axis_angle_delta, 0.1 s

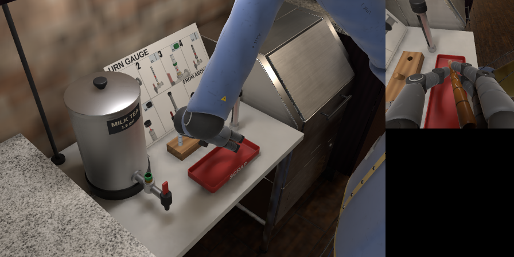R 538 -52 100, -19 -68 -71, -96 27 0, 1, tips 0 -10 176, 15 12 177, -15 14 178. Camera 264 761 891, 33 -67 -66, -90 -44 -1

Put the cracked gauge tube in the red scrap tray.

position: 0.1 0.0 -0.5; rotation: 0.12 -0.48 -0.87 0.1; gripper: 0.0; thumb: 0.0 0.4 -0.1; index: 0.0 -0.2 0.0; middle: 0.0 -0.4 -0.1
